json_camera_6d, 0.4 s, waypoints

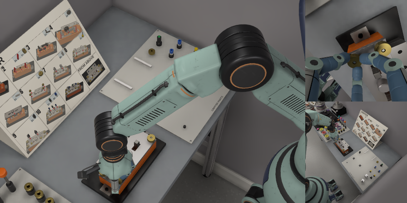R -98 217 1174, 0 58 81, 1 -81 58, 17, tips 0 -20 146, 13 7 146, -11 9 146. Base. Camera 1153, 0 -58 -81
{"arm": {"position": [-0.098, 0.217, 1.174], "rotation": [-1.000, -0.014, 0.005, 0.014, -0.812, 0.584], "gripper": 0.017, "thumb": [0.000, -0.020, 0.146], "index": [0.013, 0.007, 0.146], "middle": [-0.011, 0.009, 0.146]}, "base": [0.000, 0.000, 0.000]}

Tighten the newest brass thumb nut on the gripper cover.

{"arm": {"position": [-0.098, 0.217, 1.173], "rotation": [-0.986, -0.139, 0.096, 0.169, -0.800, 0.576], "gripper": 0.002, "thumb": [0.000, 0.002, 0.135], "index": [-0.011, -0.006, 0.128], "middle": [0.010, -0.010, 0.128]}, "base": [0.000, 0.000, 0.000]}
